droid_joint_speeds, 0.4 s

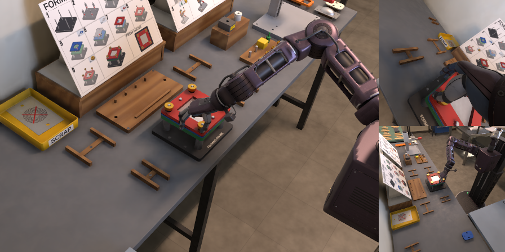R joints 111 26 -120 104 65 -47 71, 541 -11 110, 1 0 -100, 93 36 1, 46, tips 13 21 105, 22 81 105, 6 80 105, -9 35 47, -18 35 43. Torso joints 568. Base. Camera 83 892 1080, 34 -64 -69, -82 -56 11

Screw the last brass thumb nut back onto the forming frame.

[-0.01, 0.10, -0.04, -0.15, 0.13, 0.12, -0.28, 0.45, 0.000, 0.000, 0.000, 0.000, 0.000, 0.000, 0.000, 0.000, 0.000, 0.000, 0.000, 0.000, 0.000, 0.000, 0.000, 0.002, 0.000, 0.000, 0.000]
